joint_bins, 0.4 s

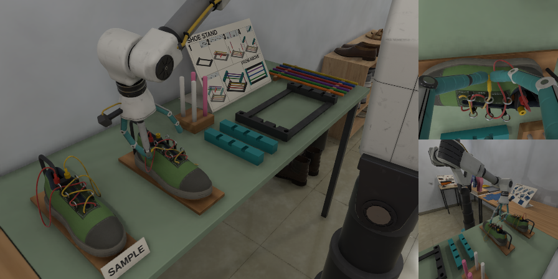R joints 92 9 -117 101 80 -76 131, 528 30 932, 11 -21 -97, 79 -57 21, 68, tips 0 -7 200, 7 5 200, -93 53 196. Torso joints 481. Camera -10 487 1419, 51 -67 -54, -80 -61 1

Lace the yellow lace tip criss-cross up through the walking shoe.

132 121 130 132 134 130 85 78 128 128 128 128 128 128 128 128 128 126
